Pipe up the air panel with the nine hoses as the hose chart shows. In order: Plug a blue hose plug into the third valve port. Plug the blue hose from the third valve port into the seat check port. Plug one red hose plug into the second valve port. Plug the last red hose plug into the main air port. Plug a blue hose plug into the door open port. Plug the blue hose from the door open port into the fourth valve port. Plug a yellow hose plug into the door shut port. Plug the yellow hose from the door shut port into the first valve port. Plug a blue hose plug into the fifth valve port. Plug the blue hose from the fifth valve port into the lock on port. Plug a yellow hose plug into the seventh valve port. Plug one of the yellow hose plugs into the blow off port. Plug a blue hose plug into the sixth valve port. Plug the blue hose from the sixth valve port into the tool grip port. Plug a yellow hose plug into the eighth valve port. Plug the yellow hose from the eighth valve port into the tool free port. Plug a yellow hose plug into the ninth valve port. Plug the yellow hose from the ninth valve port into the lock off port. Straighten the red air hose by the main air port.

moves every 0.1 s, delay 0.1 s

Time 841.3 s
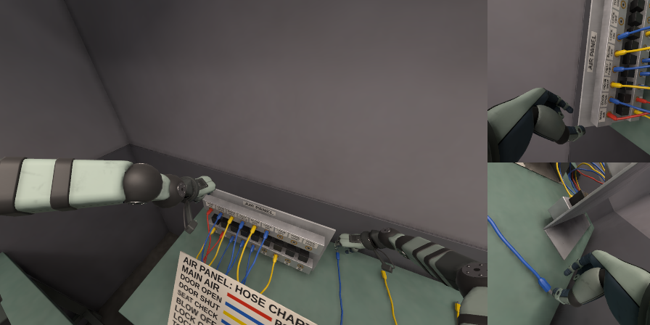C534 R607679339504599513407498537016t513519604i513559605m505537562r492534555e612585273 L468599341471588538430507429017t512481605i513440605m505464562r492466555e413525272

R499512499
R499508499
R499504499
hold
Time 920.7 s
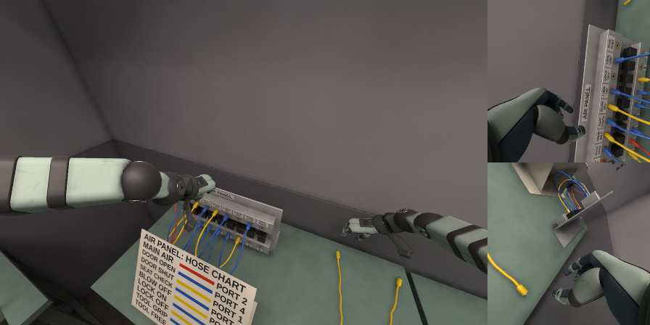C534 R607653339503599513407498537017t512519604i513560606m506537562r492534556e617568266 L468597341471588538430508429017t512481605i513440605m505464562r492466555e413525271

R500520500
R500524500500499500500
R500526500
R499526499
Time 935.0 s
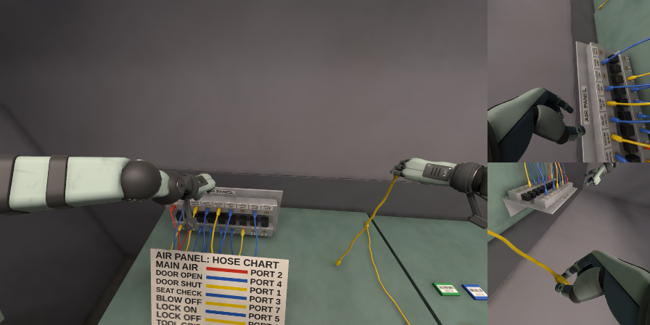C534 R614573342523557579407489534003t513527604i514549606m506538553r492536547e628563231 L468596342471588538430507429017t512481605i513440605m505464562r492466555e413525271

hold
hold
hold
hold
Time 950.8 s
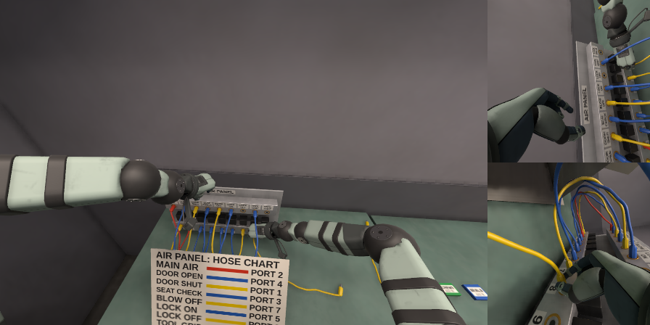C534 R513673353491588547401488503002t515529603i514548605m506538553r492536547e581587295 L469596341471588538430508429017t512481605i513440605m505464562r492466555e413525271

R502499503
R502499504
hold
R502499505
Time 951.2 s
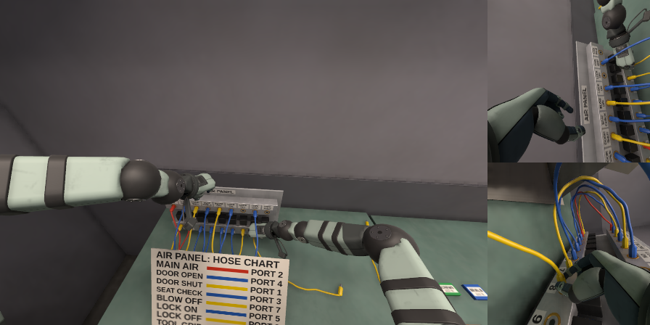C534 R513673354490588547401488503002t515529603i514548605m506538553r492536547e581587295 L469596342471588538430508429017t512481605i513440605m505464562r492466555e413525271

R502499506
hold
R503499506t501529485i506470482
R503499507
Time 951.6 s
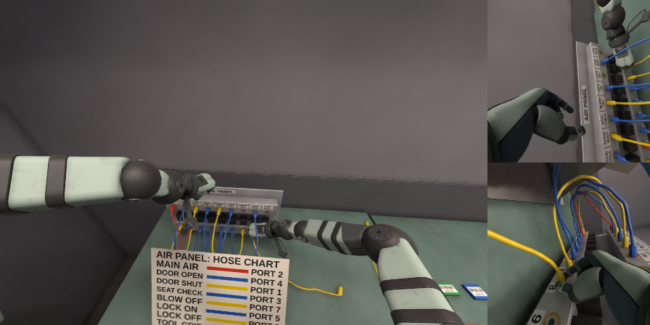C534 R513673354490588546401488502001t516529603i514548605m506538553r492536547e581587296 L469596342471588538430508429017t512481605i513440605m505464562r492466555e413525271

R503499507
R504499508
R504499508
hold
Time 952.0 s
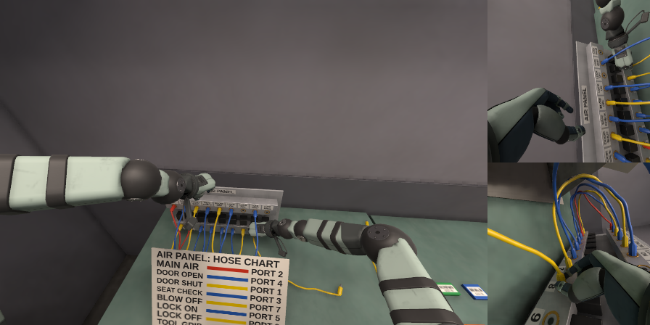C534 R513673355490588546401488502001t516529603i514548605m506538553r492536547e580588296 L469596342471588538430508429017t512481605i513440605m505464562r492466555e414525272

R503499505t499529485
hold
hold
hold
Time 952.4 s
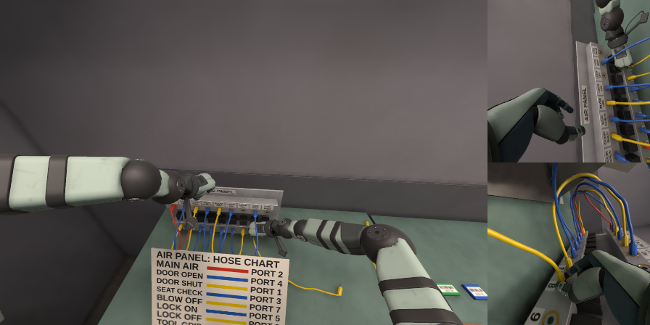C534 R513673355490588546401488502001t515529603i514548605m506538553r492536547e580588296 L469596342471588538430508429017t512481605i513440605m505464562r492466555e414525271

R503499504t499526488i505472485
R503499503t498524489i505474486
R503499502t498522491i504475488
R502499501t498521491i504476488
R502499499t498520492i504477489
R501499498e503503498
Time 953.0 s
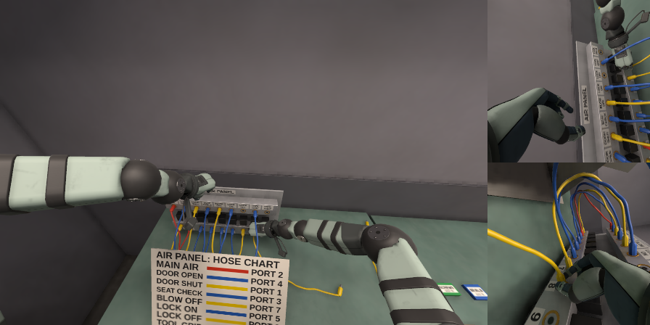C534 R513673355490588547401488503002t515529604i514548606m506538553r492536547e581587295 L469596342471588538430508429017t512481605i513440605m505464562r492466555e414525271

R501499498t498519492i504478489
R501499497i504478490
R501499496
R500499495
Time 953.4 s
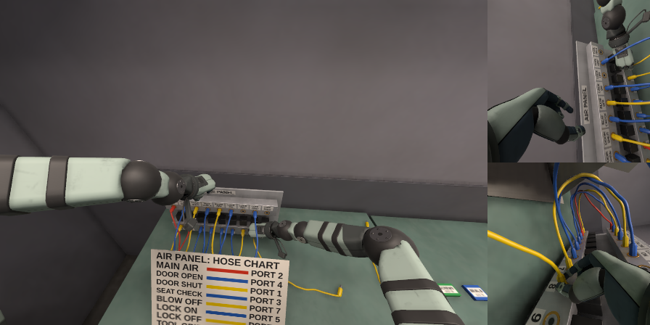C534 R513673354491588547401488503002t513528604i513548605m506538553r492536547e582589294 L469597341471588538430507429017t512481605i513440605m505464562r492466555e413525271

hold
hold
Rt500514495i502483493
Rt500505499i501494498
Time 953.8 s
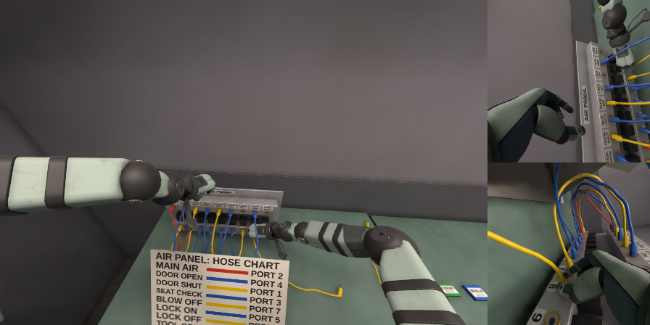C534 R513673353491588547401488503002t512528603i514549606m506538553r492536547e582588294 L469597341471588538430507429017t512481605i513440605m505464562r492466555e413525270

Rt500499500i501500500
Ri500501500
Ri500501500
Rt501500500i500501500
Rt501498500i500503500
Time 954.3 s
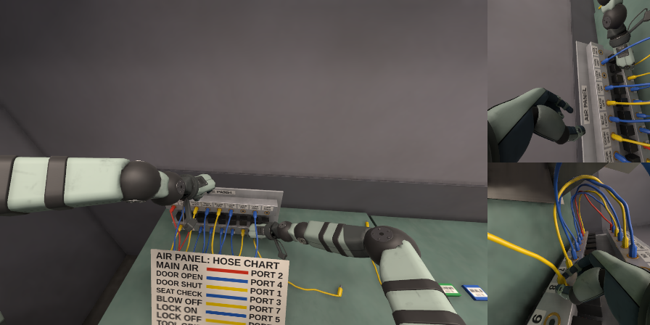C534 R513673353491588547401488503005t512526604i513551606m506538553r492536547e582588294 L469597341471588538430508429017t512481605i513440605m505464562r492466555e413525271

Rt501493500i500508499m500499502r500499502
Rt501490500i500509499m500500504r500498505
Rt500493500m499499507r500498507
Rt500498500i499503500m499499506
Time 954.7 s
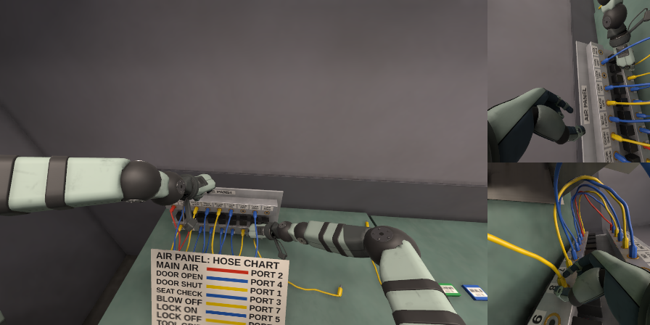C534 R513673353491588547401488503013t512521604i513557605m506537554r492535549e582588294 L469597341471588538430508429017t512481605i513440605m505464562r492466555e413525271

Rm499500505r500500504
Rm500500503
hold
Rr500500501
Rm500500501
hold
R501498498
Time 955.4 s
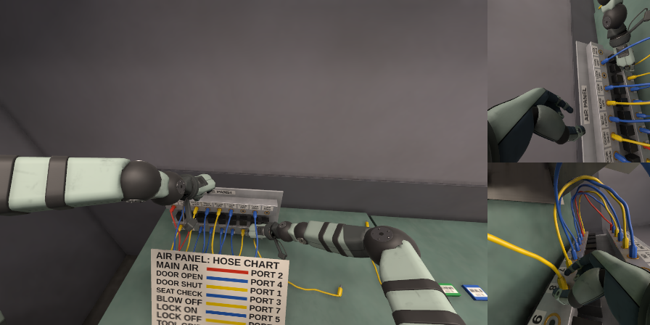C534 R513673353491588547401488503017t513519604i512560605m505536562r492534555e582588294 L469597341471588538430508429017t512481605i513440605m505464562r492466555e413525271

R501496497
R501493496
R500490494
R501488492
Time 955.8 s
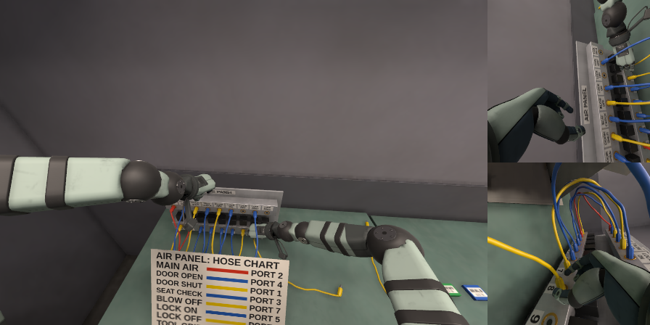C534 R513671352491588547401488503017t513519604i512560605m505536562r492534555e583587294 L469597341471588538430508429017t512481605i513440605m505464562r492466555e413525271

R504488491498501501500
R507490491497502502500
R511491492496502502500
R516493493495503502500
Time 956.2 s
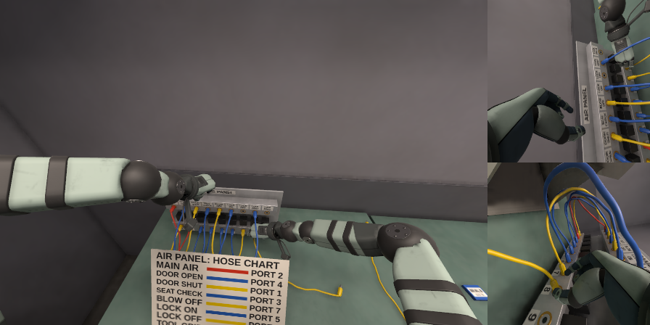C534 R515667349490589545401486505017t513519604i512560605m505536562r492534555e586583293 L469597341471588538430508429017t512481605i513440605m505464562r492466555e413525271

R518495493494503502500
R519495493495503502500
R519496494496503501500
R519496494497503500500
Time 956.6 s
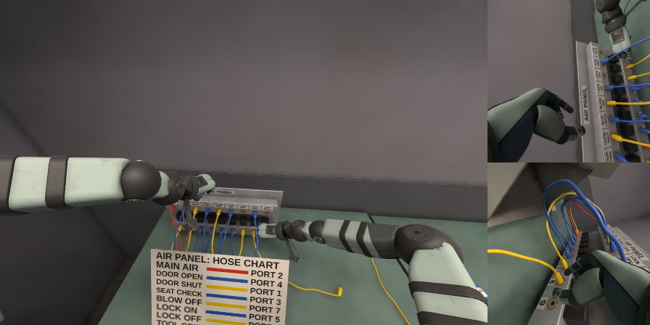C534 R522665346490592539402484511017t513519604i512560605m505536562r492534555e592581290 L469597341471588538430508429017t512481605i513440605m505464562r492466555e413525271

R519496494497503500500
R520497494497503500500
R520498494498502500500e513499491
R520497495498502499500
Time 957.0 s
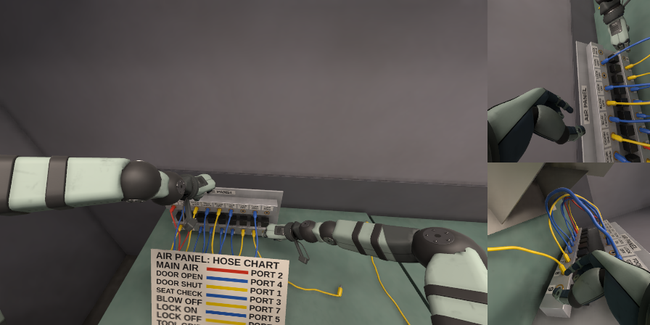C534 R530664344491593535402485516017t513519604i512560605m505536562r492534555e597578287 L469597341471588538430508429017t512481605i513440605m505464562r492466555e413525271

R521497495498503499500
R520497494498503500500
R520498494497503500500
R520498494497503499500
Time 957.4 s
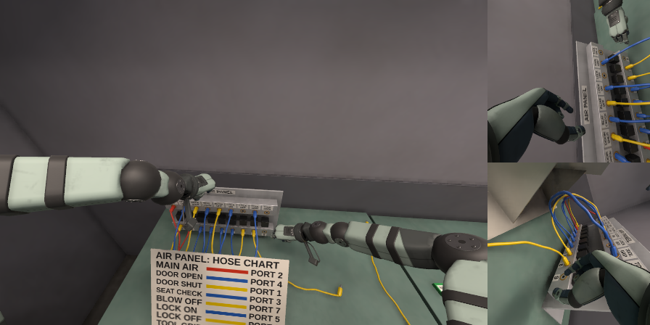C534 R539663342493594533403486520017t513519604i512560605m505536562r492534555e603576283 L469596341471588538430508429017t512481605i513440605m505464562r492466555e413525271

R520499493498503499500
R519499493498503500500
R519499493498503500500
R518499492498503499500
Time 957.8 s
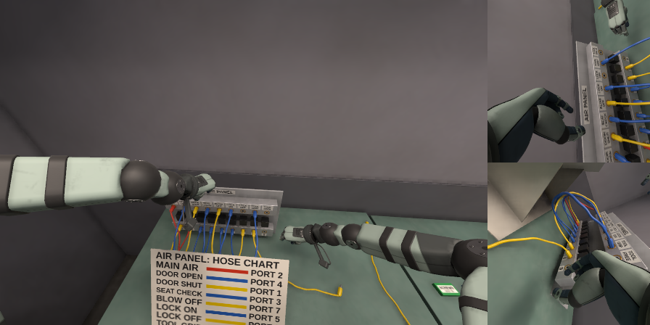C534 R548663340495595529404487525017t513519604i512560605m505536562r492534555e607575279 L469596341471588538430508429017t512481605i513440605m505464562r492466555e413525271

R518500491498503499500e510501489
R518500490498504499500
R518500489498504500500
R518500489498504500500
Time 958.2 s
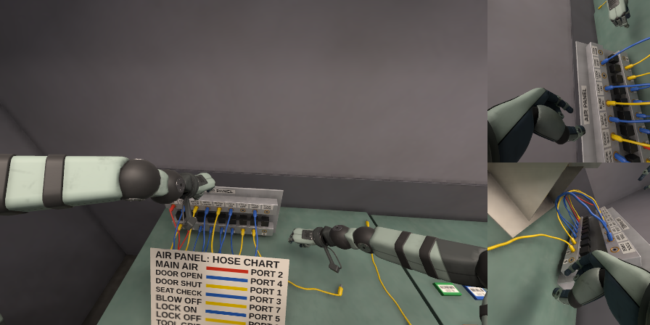C534 R555662336498596527405489530017t513519604i512560605m505536562r492534555e612573274 L469595341471588538430508429017t512481605i513440605m505464562r492466555e413524270

R517500490498504499500
R517500489499504499500
R517501488499504499500
R517501488498504499500
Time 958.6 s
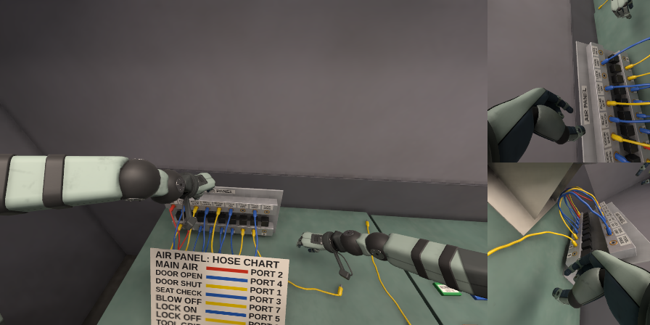C534 R564662332500597525407491536017t513519604i512560605m505536562r492534555e617572267 L469595341471588538430508429017t512481605i513440605m505464562r492466555e413524270

R516501488498504499500
R516502488498504500500
R516501488498504500500
R516501487498504499500
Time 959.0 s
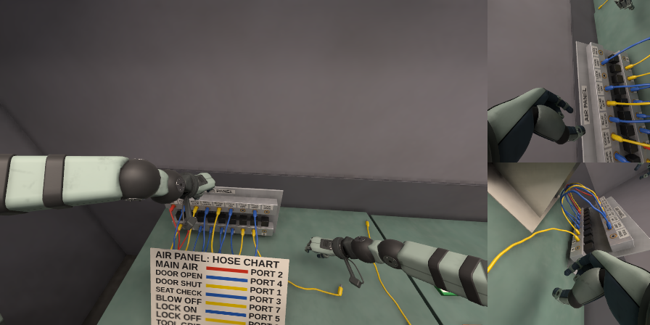C534 R570663328502598522409492541017t513519604i512560605m505536562r492534555e619572263 L469595341471588538430508429017t512481605i513440605m505464562r492466555e413524270

R515501487498504499500
R515502487498504499500
R515503485499503500500
R515502484499503500500
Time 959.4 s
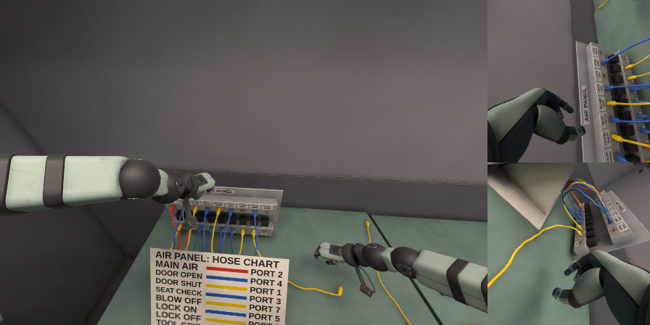C534 R578664322504598519412494547017t513519604i512560605m505536562r492534555e624572255 L469595341471588538430507429017t512481605i513440605m505464562r492466555e413524270

R516503483498504500500
R516504482498504499500
R516505481499504500500
R515505481499504500500
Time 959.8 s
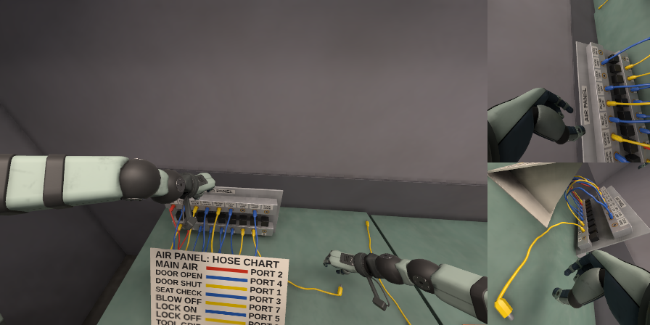C534 R585666314505598517415496552017t513519604i512560605m505536562r492534555e627574246 L468595341471588538430507429017t512481605i513440605m505464562r492466555e413524270

R515506481498503500500
R513507483498503500500
R511508485498504500500
R508508488499504499500
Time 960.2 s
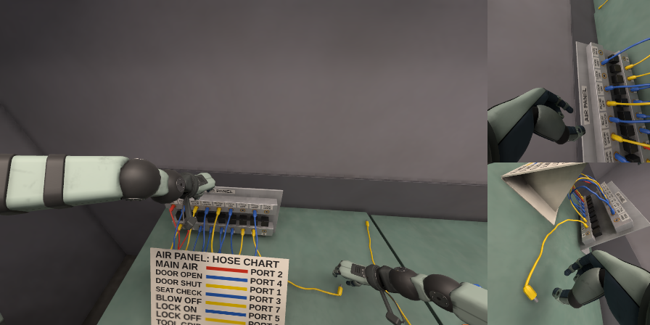C534 R590669308505599514417497556017t513519604i512560605m505536562r492534555e628576241 L468595342471588538430507429017t512481605i513440605m505464562r492466555e413524271

R505510492499503499500
R503511495499503500500
R501514498
R499516499
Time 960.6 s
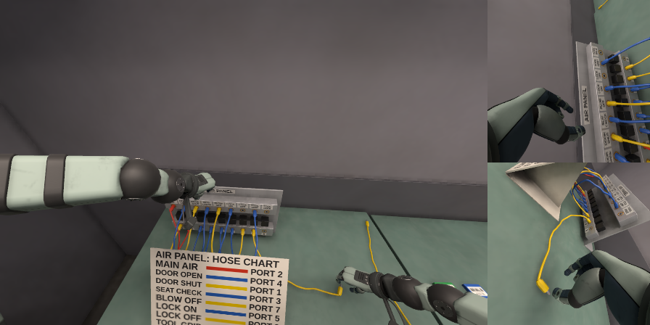C534 R593674305506599512420498560017t513519604i512560605m505536562r492534555e629577239 L468595342471588538430507429017t512481605i513440605m505464562r492466555e413524271

R498517499
R499515499
R499512499
R499508499
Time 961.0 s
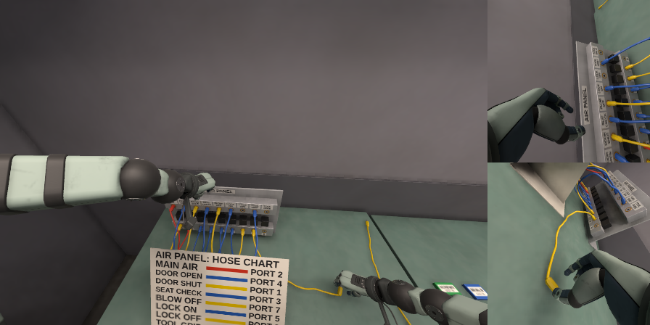C534 R593681305506599512420498560017t513519604i512560605m505536562r492534555e627579244 L468595342471588538430507429017t512481605i513440605m505464562r492466555e413524271

R499504499
hold
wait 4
R500500499
R500502499
